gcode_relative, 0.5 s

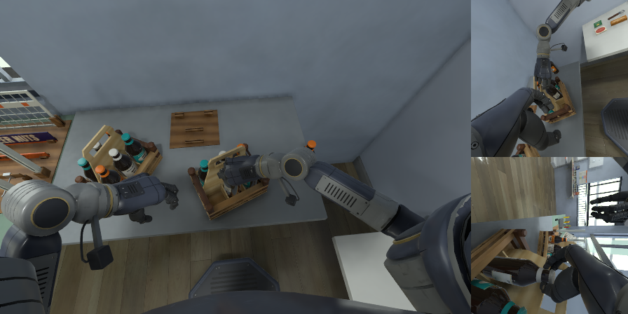R 417 -27 223, 64 23 -73, -35 94 0, 19, tips 16 29 124, 25 65 126, 7 61 125, -10 43 56, -22 42 51. L 273 152 333, -1 0 -100, -53 85 0, 42, tips 15 -18 124, 24 -75 125, 6 -75 125, -10 -41 66, -21 -40 60. Base. Head -6 60. Camera 99 -7 855, 49 -5 -87, -10 -99 0

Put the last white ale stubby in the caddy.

T1 G91 G1 X0.4 Y0.0 Z-10.8 A0.0 B0.0 C0.0 S4.4
T2 G91 G1 X0.0 Y0.0 Z0.0 A0.0 B0.0 C0.0 S42.2
